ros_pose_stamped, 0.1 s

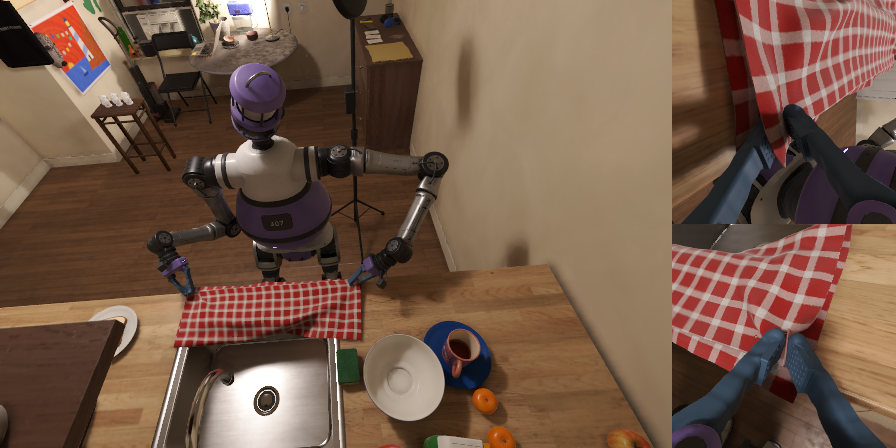R 387 -327 26, 70 44 -56, 22 -88 -42, 1. L 401 272 25, 15 -75 -64, 13 -63 77, 2. Camera 925 241 1004, -63 -1 -78, 6 100 -6
right_pose: {position: {x: 0.3875, y: -0.3275, z: 0.0256}, orientation: {x: -0.883, y: -0.015, z: -0.403, w: 0.242}}
right_gripper: {position: 0.0012}
left_pose: {position: {x: 0.4014, y: 0.2719, z: 0.0251}, orientation: {x: 0.902, y: 0.089, z: 0.039, w: 0.421}}
left_gripper: {position: 0.0018}

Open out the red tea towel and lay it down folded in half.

right_pose: {position: {x: 0.3813, y: -0.3279, z: 0.0256}, orientation: {x: -0.883, y: -0.015, z: -0.402, w: 0.241}}
right_gripper: {position: 0.0000}
left_pose: {position: {x: 0.4015, y: 0.2729, z: 0.0252}, orientation: {x: 0.902, y: 0.089, z: 0.040, w: 0.420}}
left_gripper: {position: 0.0000}
